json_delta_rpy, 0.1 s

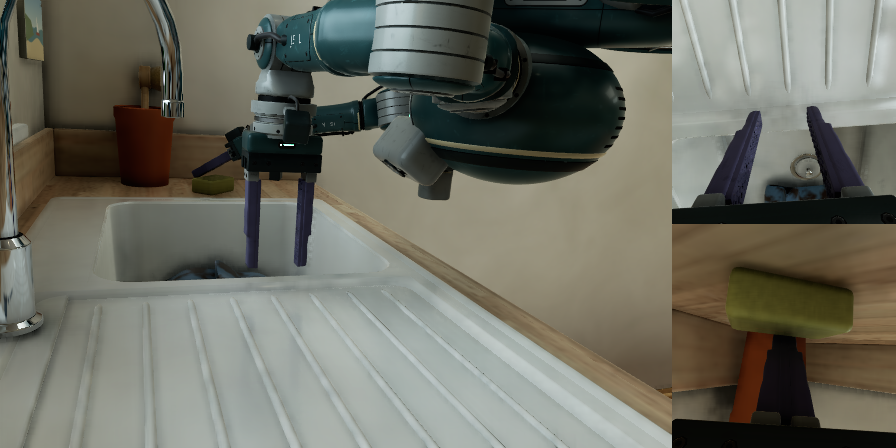R 647 -105 204, 83 19 -53, -23 97 0, 0. L 186 322 208, 0 0 -100, 70 71 0, 45. Camera -131 847 395, 41 -88 -23, -90 -44 7

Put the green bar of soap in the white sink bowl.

{"right": {"position": {"x": -11.3, "y": -5.6, "z": -0.8}, "rotation": {"roll": -0.6, "pitch": 2.1, "yaw": 0.4}}}
